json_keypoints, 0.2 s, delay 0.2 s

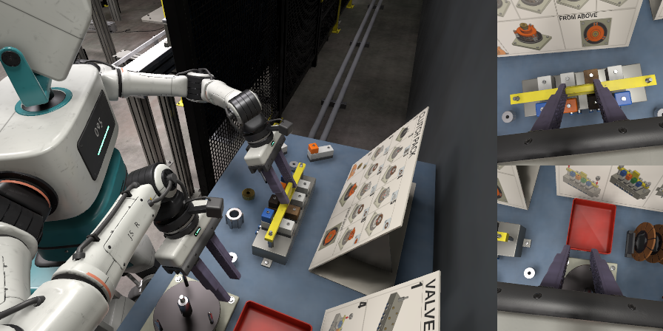R 387 -264 999, 37 -20 -91, -47 -88 0, 38. L 551 0 959, 37 -20 -91, -47 -88 0, 49. Base. Camera 422 -597 1606, 4 74 -67, 99 -9 -4
{"right": {"points": [341.9, -240.1, 1108.0, 400.4, -238.6, 999.4, 373.2, -289.4, 999.3]}, "left": {"points": [506.6, 23.9, 1068.1, 534.6, -30.4, 959.1, 567.5, 30.7, 959.2]}, "base": [0.0, 0.0, 0.000]}

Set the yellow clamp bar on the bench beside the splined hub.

{"right": {"points": [341.6, -240.2, 1108.2, 400.2, -238.6, 999.6, 373.0, -289.4, 999.5]}, "left": {"points": [500.9, 24.3, 1104.3, 531.5, -25.7, 995.5, 559.6, 26.6, 995.6]}, "base": [-0.1, 0.0, 0.000]}
